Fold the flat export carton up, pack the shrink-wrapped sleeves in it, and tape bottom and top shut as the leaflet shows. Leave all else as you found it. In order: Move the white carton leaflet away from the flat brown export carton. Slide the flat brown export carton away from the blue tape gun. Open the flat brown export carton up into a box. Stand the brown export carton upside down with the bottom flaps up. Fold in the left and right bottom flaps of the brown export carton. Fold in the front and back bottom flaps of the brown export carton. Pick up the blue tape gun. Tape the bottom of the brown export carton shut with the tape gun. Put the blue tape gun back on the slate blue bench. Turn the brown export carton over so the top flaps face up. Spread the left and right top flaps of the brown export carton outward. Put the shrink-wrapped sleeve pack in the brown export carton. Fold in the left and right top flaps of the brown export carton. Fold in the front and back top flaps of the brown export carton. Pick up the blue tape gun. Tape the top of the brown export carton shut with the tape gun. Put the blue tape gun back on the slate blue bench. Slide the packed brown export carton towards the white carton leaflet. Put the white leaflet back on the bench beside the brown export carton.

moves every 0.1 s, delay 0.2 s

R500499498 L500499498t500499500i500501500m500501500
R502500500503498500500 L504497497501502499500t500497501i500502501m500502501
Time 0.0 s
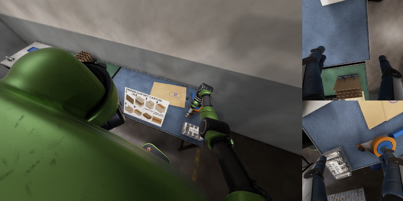C560 R590704342500600500561500579126t500425646i512574647m488574647e577621277 L393695389500600500439500421126t500575645i512426647m488426647e442638325 E538560

R506502504507495500500t500501500i500499500m500499500 L510494494503505497500t500493503i500505502m500505502
R511504509512490500500 L519490490506510493500t500498501i500501501m500501501
R516506513517485500500 L528486486509515490500t500493502i500506502m500506502
R521505517523480501500t500502501i500499501m500499501 L537482483511520487500t500500498i500501499m500501499
R524502521528475502500t500506502i500496501m500496501 L545478479513525484500t500499498i500502498m500502498
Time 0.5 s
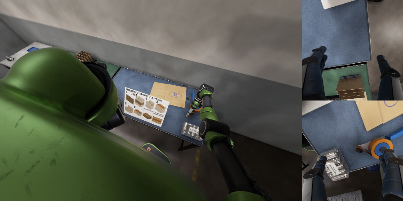C560 R592705343500600506557496582126t500426646i512573647m488573647e577623275 L395694388503600502435504424124t500570647i512429648m488429648e444640322 E538560

R526497521531472502500t500502500i500499500m500499500 L551476477515527482500t500500498i500505498m500505498
R527492519532469501500t500509503i500493502m500493502 L553475477516529481500t500497499i500503499m500503499
R526486515532468501500t500500499i500499499m500499499 L554476477516529481500t500496500i500504500m500504500
R524482511531467501500t500502498i500497499m500497499 L554475478516530481500t500495500i500505500m500505500
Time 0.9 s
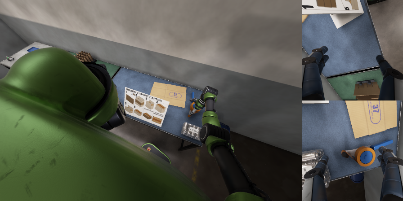C560 R599706351493594532536473589123t500430647i512570648m488570648e579628270 L409688383521597513421524444118t500568646i512434647m488434647e449648310 E538560

R523476507531467500500t500503498i500498499m500498499 L554476477516530481500t500496500
R523472503531467499500t500506501i500496501m500496501 L555476477517530480500t500495500i500505500m500505500
R523469498531467498500t500502499i500498499m500498499 L555477477517529480500t500490500i500505500m500505500
R524466493531466497500t500504499i500490499m500490499 L554476476516529480500t500495500i500505500m500505500
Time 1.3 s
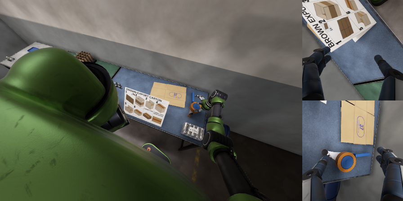C560 R606701357475578557505443582115t500434646i512566647m488566647e583633263 L427680377545587519415548478106t500563646i512439647m488439647e454653298 E538560

R524464489531467496500t500509499i500491499m500491499 L554476476516529480500t500495500i500505500m500505500
R524463485531467494500t500511500i500489500m500489500 L554476476516530480500t500495500i500506500m500506500
R525462482531468493500t500512500i500489500m500489500 L555476476516530480500t500497500i500503500m500503500
R527461479531468492500t500504500i500496500m500496500 L555475477516530480500t500495500i500505500m500505500
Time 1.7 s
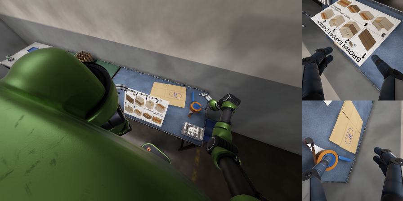C560 R613690356453558567478419554099t500441646i512557647m488557647e588635257 L445673369568572515426566514093t500555646i512445647m488445647e459655290 E538560

R529460477532469491500t500510500i500492500m500492500 L555475479516529480500t500494500i500505500m500505500
R530460475532470490500t500505500 L555476480516529480500t500493500i500506500m500506500
R529460474533471489500t500511500i500488500m500488500 L555476481516529480500t500498500i500503500m500503500
R528459473533471488500t500503500i500497500m500497500 L555478481516530480500t500495500i500510500m500510500
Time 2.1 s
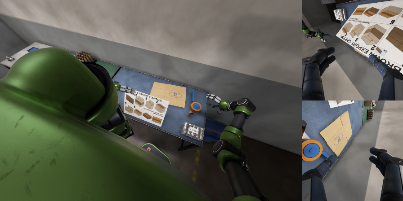C560 R621677351433540563458410512080t500451646i512548647m488548647e594635253 L463665362584555500452574548082t500549646i512451647m488451647e462656284 E538560

R528458473533471488500t500511498i500493499m500493499 L555478481516530480500t500489500i500512500m500512500
R527458473533471488500t500505500i500495500m500495500 L555479480516530479500t500498500i500501500m500501500
R523459475532473489500t500505500i500495500m500495500 L552479481515528480500t500490498i500506499m500506499
R517463478529475491500t500504500i500495500m500495500 L547480482514525482500t500496500i500504500m500504500
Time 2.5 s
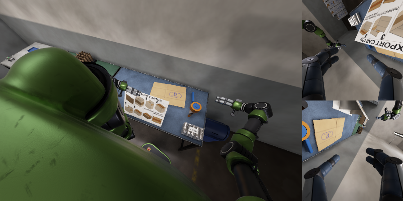C560 R631662342417527548452422460058t500463645i512538646m488538646e605629250 L483656355590536476492568573061t500540646i512462647m488462647e464657281 E538560

R511469482523479494500t500504500i500495500m500495500 L539482485511520485500t500495500
R506475486518483496500t500502500i500498500m500498500 L531486488508516489500t500496500i500505500m500505500
R502482490512488498500t500508499i500494499m500494499 L521491493505510492500t500496500i500505500m500505500
Rt500500501i500499500m500499500 L511495496t500495499
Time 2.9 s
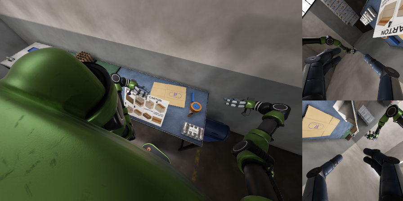C560 R636652335409523534459442430049t500467645i512533647m488533647e611624251 L497650349587526458522556580053t500535645i512465646m488465646e465657281 E538560

Rt500505499i500495499m500495499 Lt500488497i500509498m500509498
Rt500497500i500500501m500500501 L500499499501501499500t500497500i500503500m500503500
R499498498t500498500 Lt500503501i500499500m500499500
Li500497501m500497501
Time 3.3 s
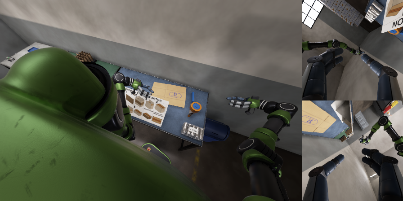C560 R636648333406522527466450420042t500471645i512530646m488530646e614620252 L502648348585522451533550580040t500528644i512471646m488471646e465657281 E538560

L500499499500500500500
hold
hold
R498499498 L499500499
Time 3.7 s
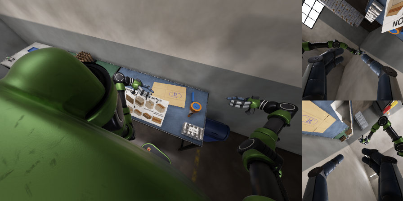C560 R637648333406522526466450420044t500469645i512530647m488530647e614620252 L502648348584522451534550580043t500530645i512470646m488470646e465657281 E538560

hold
hold
R498498498
hold
hold
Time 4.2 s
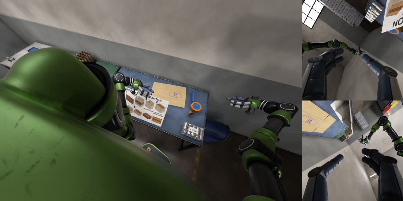C560 R636647333406522526466450420044t500469645i512530647m488530647e614620252 L502648348584522451533550580043t500531645i512470646m488470646e465657281 E538560

R499499499
B500501500
B498506500
B494516501
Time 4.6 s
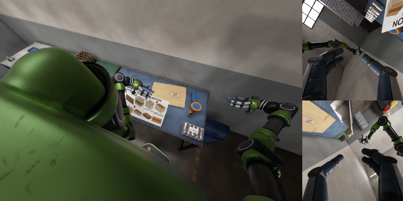C560 R636647332406522526466450420044t500469645i512530647m488530647e613621251 L502648348584522451533550580043t500531645i512470646m488470646e465657281 E538560

B490527501
B487538501
B484547501
B481554502
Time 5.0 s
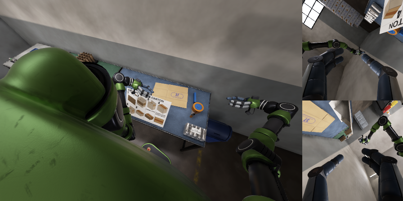C560 R635648333406521526466450420044t500469645i512530647m488530647e612621252 L501648348584522451533550580043t500531645i512470646m488470646e464657282 E538560

B479559502
B479563502
B478564502
B478563502
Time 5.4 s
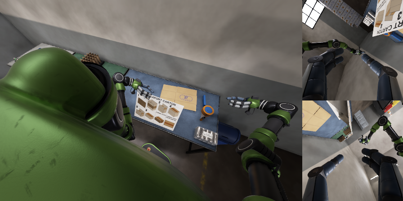C560 R636647332406522526466450420044t500469645i512530647m488530647e617621250 L502648348584522451533550580043t500531645i512470646m488470646e469657280 E538560

B479560502
B481556502
B483550502
B485542502
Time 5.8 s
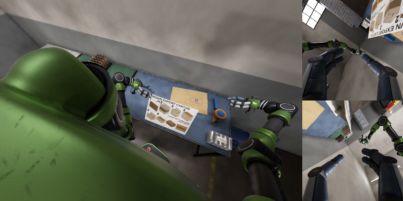C560 R636647332406522526466450420044t500469645i512530647m488530647e617621250 L502648348584522451533550580043t500531645i512470646m488470646e469657280 E538560

B489532502
B493522501
B496511500
hold
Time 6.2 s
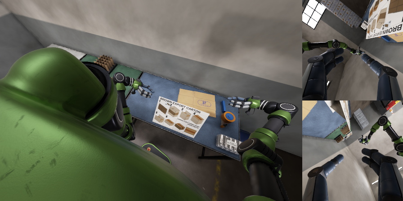C560 R637647332406522526466450420044t500469645i512530647m488530647e616620251 L503648347585521451534550580043t500531645i512470646m488470646e468657281 E538560

hold
hold
hold
hold
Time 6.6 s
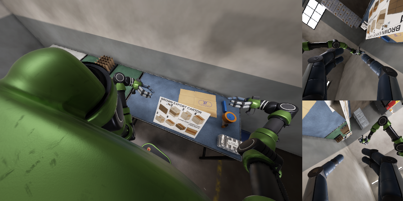C560 R636647332406522526466450420044t500469645i512530647m488530647e613620252 L502648348584522451533550580043t500531645i512470646m488470646e465657281 E538560

hold
R498500499 L498502500
R500506499e502504501 L500506499e500506501
R501513498e501511501 L501512498e500513501
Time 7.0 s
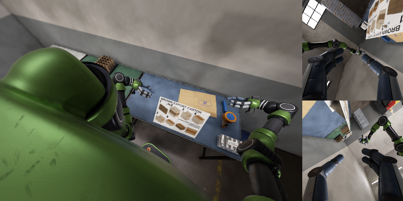C560 R636647332406522526466450420044t500469645i512530647m488530647e614621251 L502648348584522451533550580043t500531645i512470646m488470646e466657281 E538560

R500520498e501519501 L501520498e500521501
R499526499e501523501 L500526499e500525500
R499532499e502524502 L499533499e500527499
R498531499e502525502 L498532499e500528500
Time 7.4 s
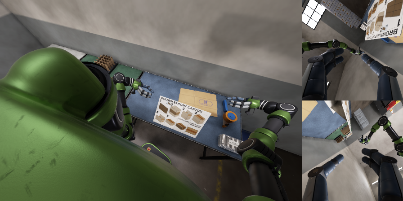C560 R636648333406522526466450420044t500469645i512530647m488530647e613621252 L502648348584522451533550580043t500531645i512470646m488470646e465657281 E538560

R499529499e501525501 L499530499e500528500
R499527499e501526501 L499527499e500528501
R499527499e501526501 L500527499e500528501
R499527499e501526501 L499528499e500528501
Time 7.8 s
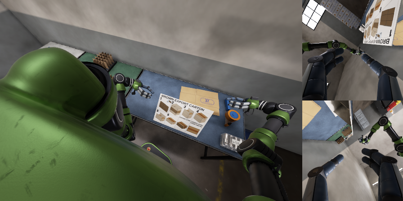C560 R636649332406522526466450420044t500469645i512530647m488530647e614619252 L502650348584522451533550580043t500531645i512470646m488470646e465655281 E538560

R499528499e501526501 L499528499e500528501
R499526499e501526501 L499527499e500528502
R499526499e501526501 L499526499e500528502
R499526499e501526501 L500526499e500528502
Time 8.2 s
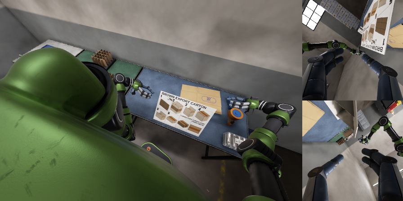C560 R636649333406522526466450420044t500469645i512530647m488530647e614619252 L502650348584522451533550580043t500531645i512470646m488470646e465655281 E538560

R499528498e501526501 L500527499e500528501
R499527498e501526501 L500527499e500528501
R499527499e501526501 L499528499e500528501
R499526499e501526501 L499527499e500528501
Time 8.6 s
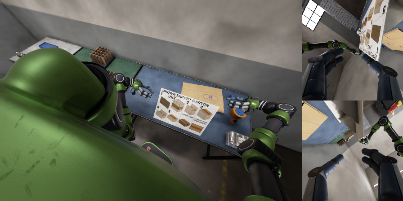C560 R636649332406522526466450420044t500469645i512530647m488530647e614620252 L502649348584522451533550580043t500531645i512470646m488470646e465657281 E538560

R499526499e501526501 L499527499e500528501
R499524499e501526501 L499524499e500528502
R499519499e501525501 L499520499e499526504
R499512499e501517501 L499513500e499519503
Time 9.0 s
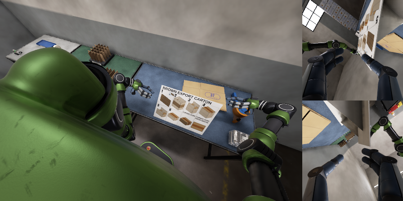C560 R636649333406522526466450420044t500469645i512530647m488530647e614619252 L502649348584522451533550580043t500531645i512470646m488470646e465655281 E538560

hold
hold
hold
hold
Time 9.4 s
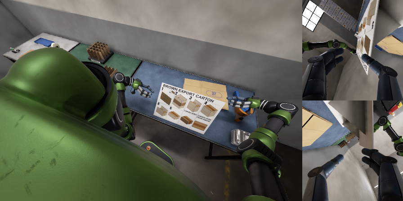C560 R636647333406522526466450420044t500469645i512530647m488530647e614621252 L502648348584522451533550580043t500531645i512470646m488470646e465657282 E538560

L500500499 E492499
E468497
E435495
E404493
E387491
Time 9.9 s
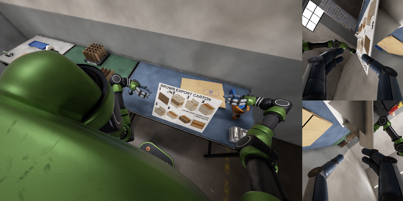C560 R629647341404522520471450418044t500469645i512530647m488530647e612621259 L495648347588522457528550582043t500531645i512470646m488470646e462657279 E534560

E388491
E410493
E444496
hold
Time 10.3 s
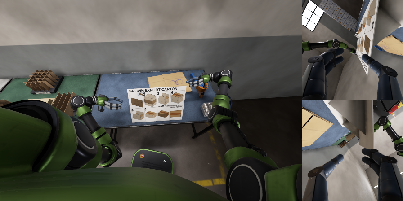C558 R569648385405522476510450414044t500469645i512530647m488530647e589621303 L445649331598522499489550586043t500531645i512470646m488470646e446657255 E508558

hold
hold
hold
hold
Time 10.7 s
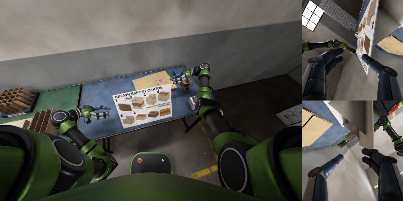C557 R547648392410522463522450416044t500469645i512530647m488530647e578622314 L431649322597522513477550584043t500531645i512470646m488470646e443657247 E500557

hold
R501500489 L500499508
R502501478 L500500519
R503502463 L500500535
R502501453500499500500 L500499545
R501500453 L500499545500499500500
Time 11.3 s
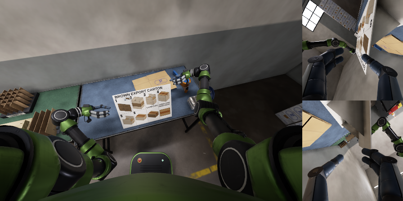C557 R547649387410522463522450416044t500469645i512530647m488530647e578628309 L431649327597522513478550584043t500531645i512470646m488470647e440657250 E500557

R499499460 L500499537
R499499474 L500500523
L500500512
hold
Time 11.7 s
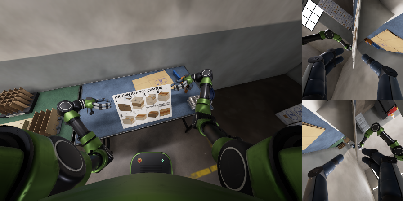C557 R547649375410522463522450416044t500469645i512530647m488530647e576637299 L431649339597522513478550584043t500531645i512470646m488470647e436656256 E500557

hold
hold
hold
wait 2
L500499498
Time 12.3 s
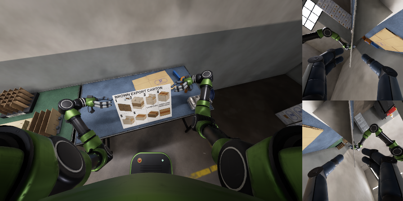C557 R547649373410522463523450416044t500469645i512530647m488530647e576639297 L431649341597522514477550583043t500531645i512470646m488470647e435656257 E500557

R501500500
hold
L501499498
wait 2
L500499499
R497499497t500501500i500499499m500499499 L502500500t500498500i500502500m500502500
R492500494 L506500501t500495499i500504499m500504499
